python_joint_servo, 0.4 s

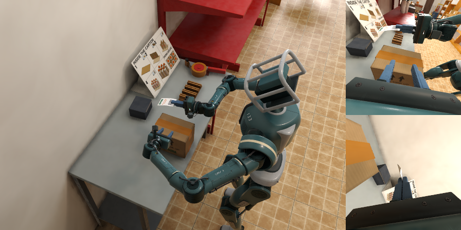R joints 55 22 -76 115 -20 -87 -13, 540 -34 1120, 99 0 -14, 14 0 99, 0. L joints 88 56 -99 86 -24 59 -87, 500 156 1104, -2 -90 -43, -100 2 0, 44. Torso joints 480. Base. Camera 88 1020 2432, 25 -58 -78, -92 -39 -1
right.servo_j([0.968, 0.385, -1.321, 2.007, -0.355, -1.527, -0.229])
right.gripper.move(0.000)
left.servo_j([1.540, 0.974, -1.724, 1.501, -0.414, 1.036, -1.517])
left.gripper.move(0.044)
torso.move(0.480)
base.move(0.000, 0.000, 0.000)

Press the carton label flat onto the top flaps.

right.servo_j([0.968, 0.383, -1.321, 2.009, -0.356, -1.529, -0.231])
left.servo_j([1.540, 0.977, -1.724, 1.504, -0.414, 1.036, -1.518])
base.move(-0.013, 0.006, 0.002)
